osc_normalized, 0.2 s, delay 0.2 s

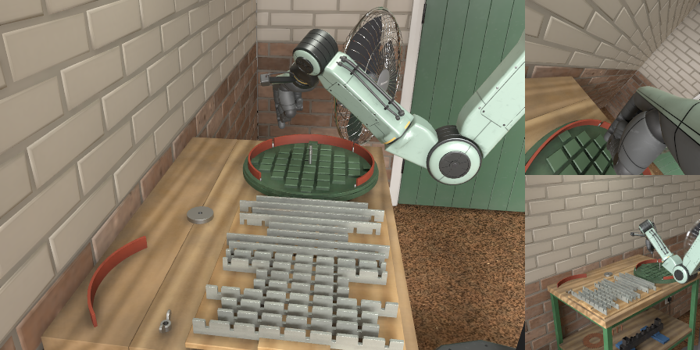R 549 -343 112, 1 -19 -98, 5 -98 19, 0, tips 27 53 96, 23 58 149, 8 52 90, -14 49 80. Base. Camera 776 733 514, -14 -88 -44, -99 16 -1

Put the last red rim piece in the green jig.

[0.166, 0.190, 0.005, -0.047, -0.011, 0.195, 1.00, 0.000, 0.000, 0.000, 0.000, 0.000, 0.000, 0.000, 0.000, 0.000, 0.000, 0.000, 0.000, 0.000, 0.000, 0.000]
